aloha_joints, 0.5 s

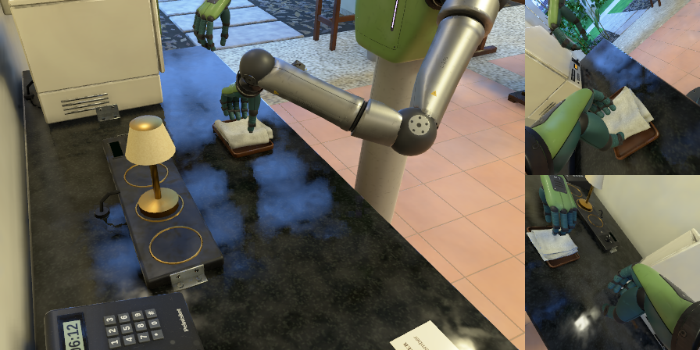R joints 68 72 -67 126 67 -63 31, 472 -243 170, -1 0 -100, 90 43 -1, 31, tips 15 24 124, 21 69 125, 4 70 125, -12 69 121, -28 72 109. L joints 46 26 -46 94 80 -80 -46, 501 38 70, -1 -7 -100, 6 100 -7, 45, tips 15 -17 124, 21 -77 125, 4 -77 125, -13 -77 122, -27 -79 109. Camera 869 924 600, -34 -73 -59, -91 42 1
[0.796, 0.461, -0.802, 1.634, 1.403, -1.396, -0.805, 0.47, 0.015, -0.017, 0.124, 0.021, -0.077, 0.125, 0.004, -0.077, 0.125, -0.013, -0.077, 0.122, -0.027, -0.079, 0.109, 1.181, 1.248, -1.178, 2.200, 1.172, -1.098, 0.541, 0.32, 0.015, 0.024, 0.124, 0.021, 0.069, 0.125, 0.004, 0.070, 0.125, -0.012, 0.069, 0.121, -0.028, 0.072, 0.109]

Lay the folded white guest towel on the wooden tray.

[0.788, 0.655, -0.680, 1.768, 1.476, -1.450, -0.709, 0.47, 0.015, -0.017, 0.125, 0.021, -0.077, 0.125, 0.004, -0.077, 0.125, -0.013, -0.077, 0.122, -0.027, -0.078, 0.109, 1.181, 1.249, -1.177, 2.200, 1.172, -1.098, 0.540, 0.32, 0.014, 0.023, 0.124, 0.021, 0.069, 0.125, 0.004, 0.070, 0.125, -0.012, 0.070, 0.121, -0.027, 0.072, 0.109]
